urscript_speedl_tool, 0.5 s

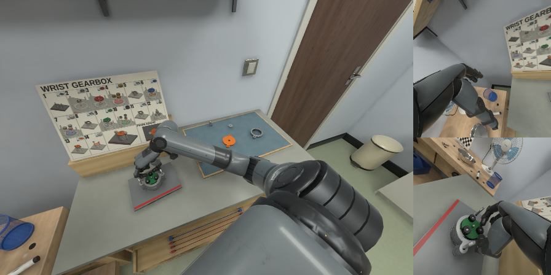R -245 542 325, -7 100 -3, -90 -7 -42, 10, tips 17 27 108, 25 63 109, 6 44 67, -13 42 59. L -438 170 120, 0 100 0, 88 0 -47, 96, tips 17 13 122, 29 -106 123, 6 -107 125, -18 -107 121. Base. Head -38 45. Camera 602, 0 71 71, 100 0 0

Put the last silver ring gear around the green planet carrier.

speedl(in_tool([0.001, 0.006, -0.059, 0.00, 0.00, 0.00]), a=5) # right
rq_move(228) # right
set_thumb([0.000, 0.000, 0.000]) # right
set_index([0.000, 0.000, 0.000]) # right
set_middle([0.000, -0.001, 0.008]) # right
set_ring([0.001, -0.002, 0.008]) # right
speedl(in_tool([0.000, 0.000, 0.000, 0.00, 0.00, 0.00]), a=5) # left
rq_move(0) # left
set_thumb([0.000, 0.000, 0.000]) # left
set_index([0.000, 0.000, 0.000]) # left
set_middle([0.000, 0.000, 0.000]) # left
set_ring([0.000, 0.000, 0.000]) # left
set_base([0.000, 0.000, 0.000])
set_head([0.00, 0.00])
